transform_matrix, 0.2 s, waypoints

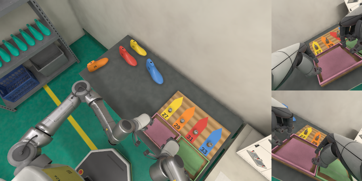R 558 -232 102, 9 16 -98, 99 -11 8, 8, tips 16 33 134, 17 68 135, 7 47 81, -11 43 71. L 571 -98 102, 5 -18 -98, -99 12 -7, 8, tips 16 -33 134, 17 -68 135, 7 -47 80, -11 -43 71. Base. Camera 446 -186 978, 26 31 -91, 64 -76 -7
right matrix: 0.098 0.991 0.093 0.558 0.980 -0.112 0.164 -0.232 0.173 0.075 -0.982 0.102; gripper: 0.008; thumb: 0.016 0.033 0.134; index: 0.017 0.068 0.135; middle: 0.007 0.047 0.081; ring: -0.011 0.043 0.071
left matrix: -0.125 -0.991 0.048 0.571 -0.978 0.115 -0.175 -0.098 0.168 -0.069 -0.983 0.102; gripper: 0.008; thumb: 0.016 -0.033 0.134; index: 0.017 -0.068 0.135; middle: 0.007 -0.047 0.080; ring: -0.011 -0.043 0.071
base: 0.000 0.000 0.000

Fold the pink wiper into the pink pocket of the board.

right matrix: 0.102 0.992 0.071 0.560 0.978 -0.113 0.173 -0.231 0.180 0.052 -0.982 0.121; gripper: 0.009; index: 0.017 0.069 0.135; middle: 0.007 0.047 0.080
left matrix: -0.114 -0.993 0.030 0.572 -0.979 0.107 -0.176 -0.098 0.171 -0.049 -0.984 0.120; gripper: 0.009; thumb: 0.016 -0.034 0.134
